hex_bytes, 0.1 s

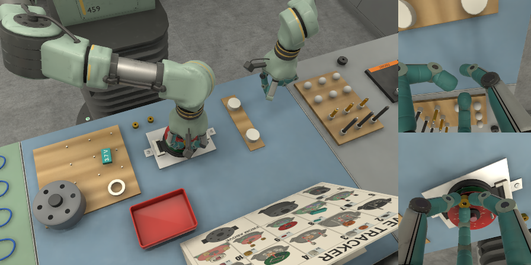R 21 660 360, 0 100 0, -87 0 49, 13, tips 0 -15 145, 12 8 146, -12 7 145. L 258 641 534, 1 100 0, -69 1 72, 9, tips 0 0 147, 16 -10 108, -16 -10 109. Base. Camera 721, 7 86 51, 100 -8 0

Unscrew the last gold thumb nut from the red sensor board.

8037FC8008087FB55BFF180080080080080080080080E808800800800800800800EEC800800800800800800800800800800800800
